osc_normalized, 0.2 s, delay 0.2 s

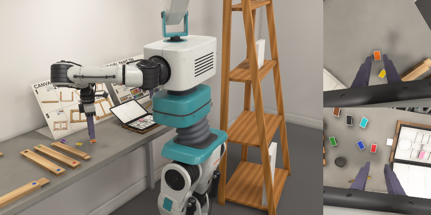R 398 -298 106, 0 0 -100, 11 99 0, 40. L 446 176 44, 0 1 -100, -78 62 0, 33. Base. Camera -686 1243 745, 52 -78 -35, -84 -55 -4

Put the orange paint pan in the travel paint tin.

[0.000, 0.000, 0.000, 0.000, 0.000, 0.000, 0.37, -0.002, -0.003, -0.070, -0.019, 0.001, 0.000, 0.48, 0.000, 0.000, 0.000]
